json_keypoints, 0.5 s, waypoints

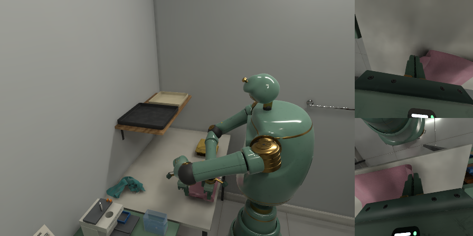R 289 81 56, 2 -1 -100, 0 100 -1, 3. L 417 90 57, -14 0 -99, 0 -100 0, 2. Base. Camera 146 1019 1010, 29 -85 -43, -95 -30 -3
{"right": {"points": [286.7, 81.6, 176.0, 288.5, 69.2, 56.0, 288.6, 92.3, 55.9]}, "left": {"points": [434.2, 90.1, 175.9, 417.5, 78.8, 57.1, 417.5, 100.5, 57.0]}, "base": [0.0, 0.0, 0.000]}

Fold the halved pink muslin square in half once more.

{"right": {"points": [281.8, 65.2, 200.9, 283.6, 52.1, 81.1, 283.6, 74.7, 80.8]}, "left": {"points": [434.5, 74.3, 195.8, 417.2, 63.0, 77.1, 417.3, 84.7, 77.0]}, "base": [0.0, 0.2, 0.000]}
